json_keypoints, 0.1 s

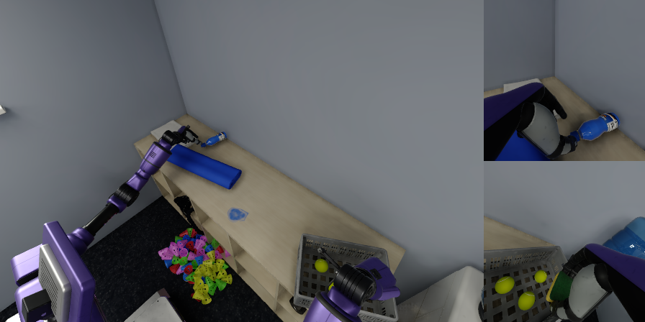R 1000 -729 1055, 0 0 -100, 93 -38 0, 75, tips 26 29 218, 37 131 220, 7 130 220, -21 123 213, -48 127 191. L 1205 668 912, 59 -18 -79, -29 -96 0, 35, tips 27 -39 218, 27 -125 220, 11 -76 130, -17 -71 115, -37 -68 104. Camera 517 -648 2116, 45 52 -72, 70 -71 -8
{"right": {"points": [1000.8, -728.9, 1175.1, 956.6, -711.1, 1055.2, 1044.2, -747.1, 1054.9], "thumb": [26.3, 29.3, 218.0], "index": [36.6, 130.7, 219.7], "middle": [7.0, 129.7, 219.8], "ring": [-21.4, 123.5, 212.7], "little": [-48.4, 126.9, 191.2]}, "left": {"points": [1135.0, 690.1, 1007.1, 1197.1, 641.9, 912.3, 1213.3, 694.5, 912.2], "thumb": [26.6, -39.1, 217.8], "index": [26.8, -125.0, 219.5], "middle": [10.9, -75.7, 130.2], "ring": [-17.1, -70.6, 115.4], "little": [-37.3, -68.4, 104.1]}}

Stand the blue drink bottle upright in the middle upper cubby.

{"right": {"points": [1001.7, -728.5, 1175.2, 964.4, -713.6, 1055.3, 1037.9, -743.6, 1055.0], "thumb": [26.4, 33.6, 217.7], "index": [36.6, 127.8, 219.3], "middle": [7.1, 126.8, 218.9], "little": [-48.4, 126.8, 191.2]}, "left": {"points": [1135.3, 690.1, 1006.5, 1197.7, 642.6, 911.8, 1213.5, 693.8, 911.6], "thumb": [26.6, -42.1, 217.8], "index": [26.7, -123.0, 219.5], "middle": [10.9, -75.8, 130.4], "ring": [-17.2, -70.6, 115.5], "little": [-37.0, -68.8, 104.5]}}
